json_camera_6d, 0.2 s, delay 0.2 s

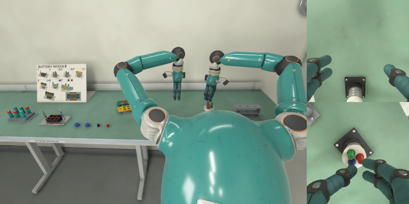R 329 -24 961, 2 87 49, -65 38 -66, 7, tips 0 -10 145, 12 15 146, -12 15 146. L 141 -51 985, 5 86 51, 15 -52 84, 85, tips 0 52 146, 12 -50 146, -12 -50 146. Camera 645, -5 -86 -51
{"right": {"position": [0.329, -0.024, 0.961], "rotation": [0.761, 0.306, -0.572, -0.649, 0.384, -0.657], "gripper": 0.007, "thumb": [0.000, -0.010, 0.145], "index": [0.012, 0.015, 0.146], "middle": [-0.012, 0.015, 0.146]}, "left": {"position": [0.141, -0.051, 0.985], "rotation": [-0.988, -0.030, 0.153, 0.146, -0.515, 0.844], "gripper": 0.085, "thumb": [0.000, 0.052, 0.146], "index": [0.012, -0.050, 0.146], "middle": [-0.012, -0.050, 0.146]}}

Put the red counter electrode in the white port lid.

{"right": {"position": [0.328, -0.026, 0.959], "rotation": [0.761, 0.306, -0.572, -0.648, 0.384, -0.657], "gripper": 0.013, "thumb": [0.000, -0.018, 0.145], "index": [0.012, 0.017, 0.146], "middle": [-0.012, 0.017, 0.146]}, "left": {"position": [0.142, -0.051, 0.985], "rotation": [-0.988, -0.030, 0.153, 0.146, -0.515, 0.845], "gripper": 0.085, "thumb": [0.000, 0.052, 0.145], "index": [0.012, -0.051, 0.146], "middle": [-0.012, -0.051, 0.146]}}
